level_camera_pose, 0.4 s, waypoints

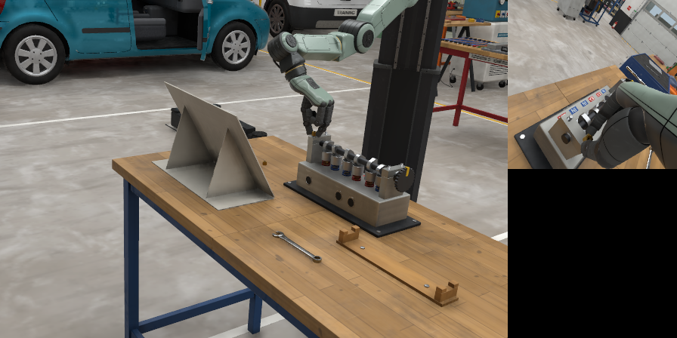R 214 504 1712, 0 100 1, 84 1 -55, 0, tips 19 42 148, 22 69 150, 8 52 89, -13 49 79. Base. Camera 1549, 2 35 94, 100 -7 0
R554626678500600501584501445000t500500500i500500500m500500500r500500500 B500500500

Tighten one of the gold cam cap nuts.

R554626678500600501554501416001t503522492i504479492m500499493r500500495
